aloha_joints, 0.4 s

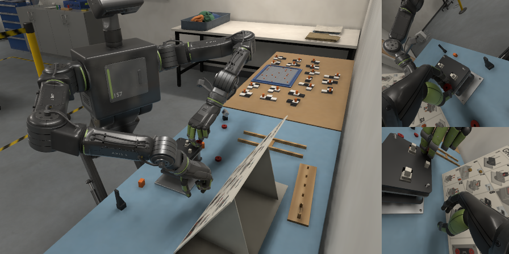R joints 87 25 -100 79 114 -48 -41, 519 -13 58, 0 0 -100, 11 99 0, 31, tips 15 24 125, 24 70 125, 6 69 125, -10 40 66, -21 39 59. L joints 106 52 -111 117 115 -45 -34, 391 107 129, 1 0 -100, -6 100 0, 14, tips 21 -35 123, 24 -65 126, 4 -62 125, -10 -41 57, -21 -40 52. Torso joints 375. Base. Camera 1053 -429 673, -69 52 -50, 61 79 -2
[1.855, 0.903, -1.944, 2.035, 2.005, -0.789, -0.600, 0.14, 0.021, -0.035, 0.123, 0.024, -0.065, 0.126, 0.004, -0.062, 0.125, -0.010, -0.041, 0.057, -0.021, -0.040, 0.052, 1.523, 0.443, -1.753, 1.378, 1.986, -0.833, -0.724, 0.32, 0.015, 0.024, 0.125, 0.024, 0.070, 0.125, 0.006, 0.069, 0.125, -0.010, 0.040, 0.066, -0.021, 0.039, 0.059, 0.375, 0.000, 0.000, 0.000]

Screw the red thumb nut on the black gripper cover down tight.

[1.754, 0.845, -1.829, 1.898, 2.182, -1.003, -1.004, 0.00, 0.013, -0.057, 0.114, 0.021, -0.047, 0.119, 0.005, -0.050, 0.119, -0.010, -0.043, 0.056, -0.021, -0.041, 0.051, 1.525, 0.444, -1.754, 1.382, 1.984, -0.831, -0.720, 0.32, 0.015, 0.024, 0.125, 0.024, 0.070, 0.125, 0.006, 0.069, 0.125, -0.010, 0.040, 0.066, -0.021, 0.039, 0.059, 0.375, 0.000, 0.000, 0.001]
